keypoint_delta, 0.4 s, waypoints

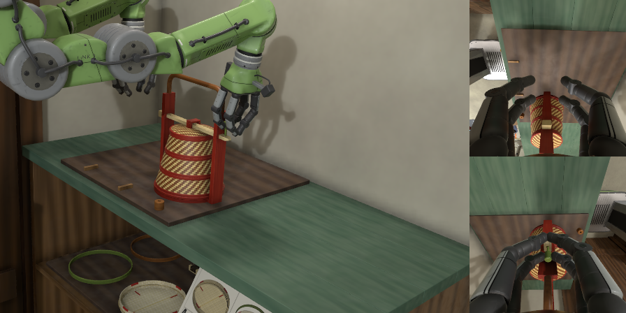R 24 393 1347, -13 98 15, -73 0 -69, 0, tips 18 -6 146, 18 5 146, -18 12 146, -18 -12 146. L -238 390 1626, 5 100 -5, 73 0 69, 40, tips 19 28 147, 18 -28 147, -18 -28 147, -18 28 147. Base. Camera 1405, 3 33 95, 100 -8 0

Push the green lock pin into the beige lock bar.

R499503501t500508496i500487494m500487494r500513494 L500500499503500505497500499t500500500i500500500m500500500r500500500 B500500500
